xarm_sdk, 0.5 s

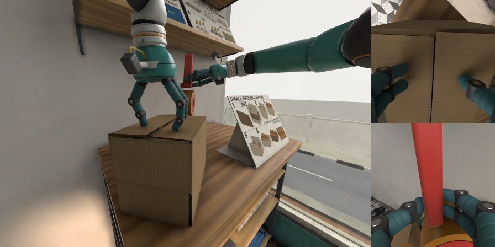R 729 -145 326, 40 89 -23, 87 -45 -21, 15, tips 0 -17 145, 12 16 146, -12 16 146. L 490 -21 217, 12 -7 -99, 46 89 0, 67, tips 0 43 145, 12 -42 147, -12 -41 147. Base. Head -12 14. Camera 199 -19 283, 95 -20 -24, -21 -98 0
right.set_servo_cartesian([728.7, -144.6, 326.3, -137.3, -71.7, 21.6])
right.set_gripper_position(103)
right.move_thumb(0.0, -16.6, 144.8)
right.move_index(11.5, 15.6, 146.3)
right.move_middle(-11.5, 15.9, 145.8)
left.set_servo_cartesian([490.4, -20.8, 217.0, -179.7, 8.0, 152.6])
left.set_gripper_position(453)
left.move_thumb(0.0, 42.7, 145.3)
left.move_index(11.5, -41.8, 146.5)
left.move_middle(-11.5, -41.3, 146.5)
base.move(0.0, 0.0, 0.0)
head.move(-12.0, 14.1)

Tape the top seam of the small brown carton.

right.set_servo_cartesian([729.7, -144.9, 325.5, -124.1, -66.6, 8.9])
right.set_gripper_position(4)
right.move_thumb(0.0, 8.6, 132.5)
right.move_index(11.5, -4.7, 137.4)
right.move_middle(-11.5, -7.7, 134.7)
left.set_servo_cartesian([490.2, -20.3, 211.2, -179.9, 7.9, 152.6])
left.set_gripper_position(479)
left.move_thumb(0.0, 44.1, 145.8)
left.move_index(11.5, -45.1, 147.7)
left.move_middle(-11.5, -41.4, 146.5)
base.move(0.0, -0.2, 0.0)
